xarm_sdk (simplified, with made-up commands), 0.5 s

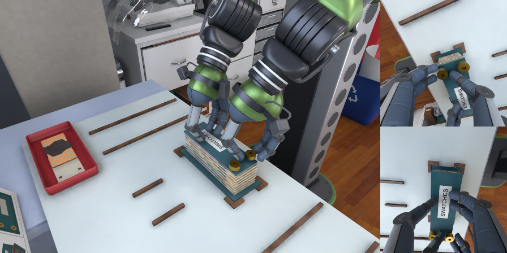R 463 117 95, 0 0 -100, -98 -18 0, 20, tips 0 -19 145, 12 18 146, -12 18 146. L 441 219 96, -1 0 -100, 91 -42 -1, 22, tips 0 20 145, 12 -19 147, -12 -19 147. Base. Camera 749 465 446, -46 -66 -60, -81 59 -3
right.set_servo_cartesian([462.8, 117.0, 95.0, -179.9, 0.0, -79.7])
right.set_gripper_position(135)
right.move_thumb(0.0, -19.2, 145.0)
right.move_index(11.5, 18.0, 146.5)
right.move_middle(-11.5, 18.0, 146.1)
left.set_servo_cartesian([441.0, 219.1, 96.2, -179.2, 0.2, 65.5])
left.set_gripper_position(149)
left.move_thumb(0.0, 20.1, 145.4)
left.move_index(11.5, -19.1, 146.5)
left.move_middle(-11.5, -19.2, 146.9)
base.move(0.0, 0.0, 0.0)

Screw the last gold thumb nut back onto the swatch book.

right.set_servo_cartesian([462.4, 116.3, 92.4, -179.8, 0.0, -79.7])
right.set_gripper_position(144)
right.move_thumb(0.0, -19.6, 145.7)
right.move_index(11.5, 21.1, 148.5)
right.move_middle(-11.5, 18.4, 146.2)
left.set_servo_cartesian([440.8, 219.1, 95.6, -179.2, 0.2, 65.6])
left.set_gripper_position(72)
left.move_thumb(0.0, 15.1, 145.4)
left.move_index(11.5, -14.1, 146.5)
left.move_middle(-11.5, -13.2, 146.9)
